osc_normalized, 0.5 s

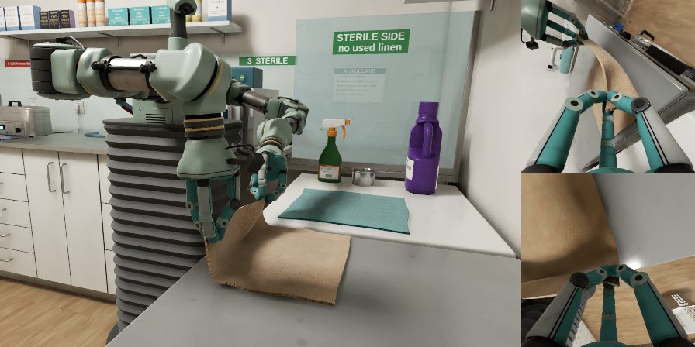R 427 -600 933, 9 2 -100, -74 -67 -8, 0, tips 0 -3 148, 5 5 148, -10 8 148. L 432 -365 934, 14 -87 -47, -83 16 -54, 3, tips 0 6 148, 7 -6 147, -10 -7 149. Camera 655 -1090 1142, -29 93 -21, 95 30 2

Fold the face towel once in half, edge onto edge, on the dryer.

[0.236, -0.003, 0.003, 0.050, 0.210, -0.212, 0.57, 0.000, 0.000, 0.000, 0.000, 0.000, 0.000, 0.000, 0.000, 0.000, 0.250, 0.001, 0.004, -0.202, 0.551, 0.398, 0.61, 0.000, 0.000, 0.000, 0.000, 0.000, 0.000, 0.000, 0.000, 0.000]
